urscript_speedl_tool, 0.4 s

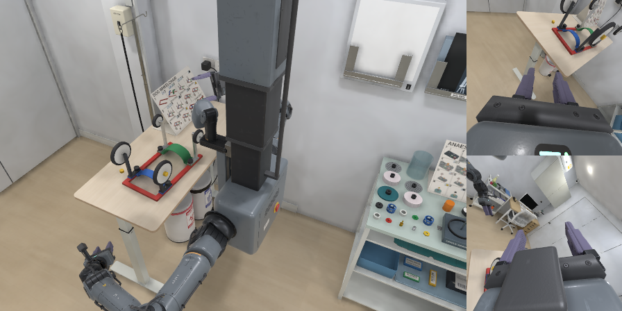R -143 713 1216, -84 -3 -54, -22 -89 40, 82. L -515 1168 784, -17 48 86, 92 -23 31, 39. Base. Camera 2228, 0 66 75, 100 1 0

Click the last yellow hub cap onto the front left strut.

speedl(in_tool([0.000, 0.000, 0.000, 0.00, 0.00, 0.00]), a=5) # right
rq_move(33) # right
speedl(in_tool([0.000, 0.000, 0.000, 0.00, 0.00, 0.00]), a=5) # left
rq_move(150) # left
set_base([0.016, 0.051, -0.616])
